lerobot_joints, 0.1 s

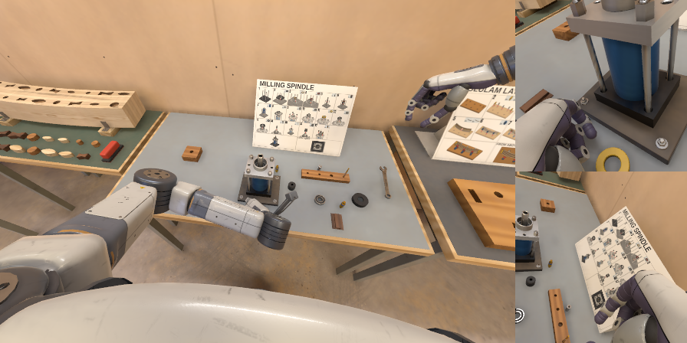R joints 116 63 -110 79 130 -71 -36, 570 -348 358, -13 11 -98, 64 77 0, 11, tips 15 29 124, 16 65 125, 7 44 75, -10 40 66, -21 39 60. L joints 54 17 -103 112 17 -111 161, 419 31 24, 31 -20 -93, -54 -84 0, 31, tips 16 -15 107, 16 -79 108, 6 -44 74, -10 -40 66, -22 -39 60. Torso joints 704. Camera 124 10 648, 61 8 -79, 13 -99 0
{"right_j1.pos": 115.9, "right_j2.pos": 62.9, "right_j3.pos": -110.0, "right_j4.pos": 78.8, "right_j5.pos": 130.2, "right_j6.pos": -70.7, "right_j7.pos": -36.2, "right_grip.pos": 11, "right_thumb_x.pos": 14.9, "right_thumb_y.pos": 28.7, "right_thumb_z.pos": 124.3, "right_index_x.pos": 15.5, "right_index_y.pos": 65.1, "right_index_z.pos": 125.5, "right_middle_x.pos": 6.6, "right_middle_y.pos": 43.7, "right_middle_z.pos": 74.8, "right_ring_x.pos": -9.8, "right_ring_y.pos": 40.2, "right_ring_z.pos": 66.2, "right_little_x.pos": -21.0, "right_little_y.pos": 39.5, "right_little_z.pos": 60.0, "left_j1.pos": 54.3, "left_j2.pos": 16.7, "left_j3.pos": -102.5, "left_j4.pos": 111.7, "left_j5.pos": 17.3, "left_j6.pos": -111.4, "left_j7.pos": 161.2, "left_grip.pos": 32, "left_thumb_x.pos": 15.9, "left_thumb_y.pos": -15.5, "left_thumb_z.pos": 107.0, "left_index_x.pos": 15.8, "left_index_y.pos": -78.6, "left_index_z.pos": 107.7, "left_middle_x.pos": 5.9, "left_middle_y.pos": -43.8, "left_middle_z.pos": 74.4, "left_ring_x.pos": -9.7, "left_ring_y.pos": -40.3, "left_ring_z.pos": 66.3, "left_little_x.pos": -21.7, "left_little_y.pos": -39.5, "left_little_z.pos": 59.8, "t1.pos": 704.4}

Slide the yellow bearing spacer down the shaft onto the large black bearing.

{"right_j1.pos": 115.9, "right_j2.pos": 62.9, "right_j3.pos": -110.0, "right_j4.pos": 78.8, "right_j5.pos": 130.2, "right_j6.pos": -70.7, "right_j7.pos": -36.2, "right_grip.pos": 11, "right_thumb_x.pos": 14.9, "right_thumb_y.pos": 29.4, "right_thumb_z.pos": 124.4, "right_index_x.pos": 15.5, "right_index_y.pos": 65.4, "right_index_z.pos": 125.5, "right_middle_x.pos": 6.5, "right_middle_y.pos": 43.7, "right_middle_z.pos": 74.8, "right_ring_x.pos": -9.9, "right_ring_y.pos": 40.2, "right_ring_z.pos": 66.3, "right_little_x.pos": -20.8, "right_little_y.pos": 39.5, "right_little_z.pos": 60.1, "left_j1.pos": 53.3, "left_j2.pos": 16.0, "left_j3.pos": -103.0, "left_j4.pos": 108.5, "left_j5.pos": 16.1, "left_j6.pos": -108.9, "left_j7.pos": 160.9, "left_grip.pos": 32, "left_thumb_x.pos": 15.8, "left_thumb_y.pos": -15.0, "left_thumb_z.pos": 106.7, "left_index_x.pos": 15.6, "left_index_y.pos": -78.7, "left_index_z.pos": 107.6, "left_middle_x.pos": 5.9, "left_middle_y.pos": -43.8, "left_middle_z.pos": 74.5, "left_ring_x.pos": -9.7, "left_ring_y.pos": -40.4, "left_ring_z.pos": 66.4, "left_little_x.pos": -21.5, "left_little_y.pos": -39.5, "left_little_z.pos": 59.9, "t1.pos": 704.4}
